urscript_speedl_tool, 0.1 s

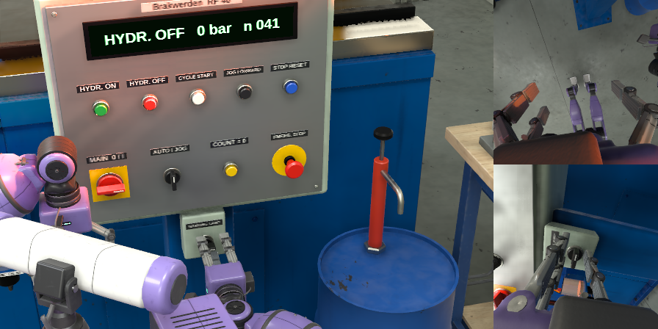R -97 1127 1513, -22 -1 98, 0 100 0, 36. L -353 985 1266, 0 100 0, 98 0 22, 128. Camera 2033, -1 51 86, 100 2 0

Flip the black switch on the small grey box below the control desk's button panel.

speedl(in_tool([0.000, 0.000, 0.000, 0.00, 0.00, 0.00]), a=5) # right
rq_move(233) # right
speedl(in_tool([0.000, 0.000, 0.000, 0.00, 0.00, 0.00]), a=5) # left
rq_move(0) # left
